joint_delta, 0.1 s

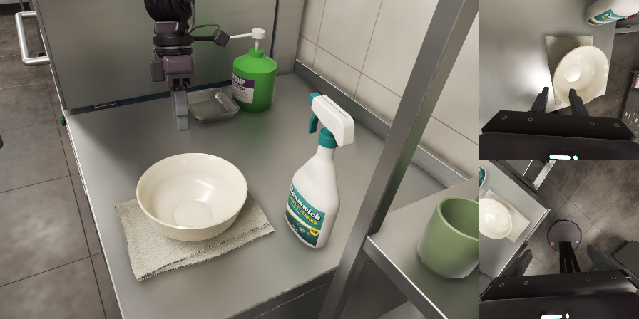R joints 152 8 -104 113 -55 53 -154, 303 55 360, 0 0 -100, 0 -100 0, 110. L joints 27 126 -57 119 -39 30 -41, 305 471 161, 18 -27 -95, 53 -79 32, 40. Torso joints 814. Camera 566 -62 547, -20 75 -63, 95 30 6

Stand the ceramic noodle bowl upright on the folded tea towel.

R500499499498500500499500 L488472488490512475496500
